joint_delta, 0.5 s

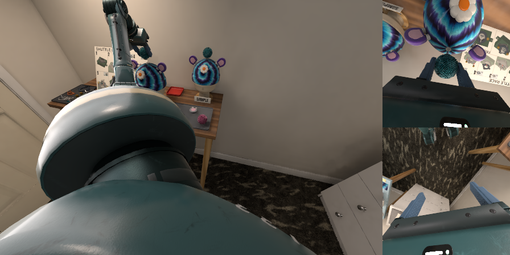R joints 121 7 -76 69 -65 115 -108, 417 0 1269, 0 0 -100, 0 100 0, 110. L joints 8 72 70 70 31 -105 -14, 215 818 1152, 39 44 -81, -75 66 0, 48. Torso joints 405. Base. Head 61 44. Camera 69 71 1336, 35 62 -70, 87 -49 0

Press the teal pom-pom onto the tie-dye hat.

L497478506511491508494490 B500500500 E500500
